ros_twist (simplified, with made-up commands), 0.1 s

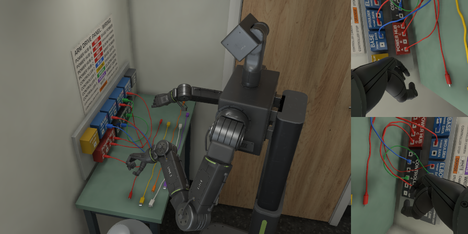R 543 -270 995, 51 -52 -68, 72 69 0, 10, tips 15 23 91, 15 55 92, 6 37 62, -8 33 56, -18 33 50. L 459 200 976, 35 63 -69, -88 48 -1, 9, tips 14 -24 90, 14 -55 92, 5 -36 62, -8 -34 55, -18 -33 50. Base. Camera -73 1001 1975, 30 -74 -60, -93 -38 0

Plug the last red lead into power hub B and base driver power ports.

right_twist: {linear: {x: 0.022, y: -0.055, z: -0.171}, angular: {x: 0.01, y: 0.07, z: -0.18}}
right_gripper: {position: 0.010}
right_thumb: {thumb_x: 0.000, thumb_y: 0.000, thumb_z: 0.000}
right_index: {index_x: 0.000, index_y: 0.000, index_z: 0.000}
right_middle: {middle_x: 0.000, middle_y: 0.000, middle_z: 0.000}
right_ring: {ring_x: 0.000, ring_y: 0.000, ring_z: 0.000}
right_little: {little_x: 0.000, little_y: 0.000, little_z: 0.000}
left_twist: {linear: {x: 0.011, y: 0.038, z: -0.145}, angular: {x: 0.00, y: -0.06, z: 0.48}}
left_gripper: {position: 0.009}
left_thumb: {thumb_x: 0.000, thumb_y: 0.000, thumb_z: 0.000}
left_index: {index_x: 0.000, index_y: 0.000, index_z: 0.000}
left_middle: {middle_x: 0.000, middle_y: 0.000, middle_z: 0.000}
left_ring: {ring_x: 0.000, ring_y: 0.000, ring_z: 0.000}
left_little: {little_x: 0.000, little_y: 0.000, little_z: 0.000}
cmd_vel: {linear: {x: 0.000, y: 0.000}, angular: {z: 0.00}}
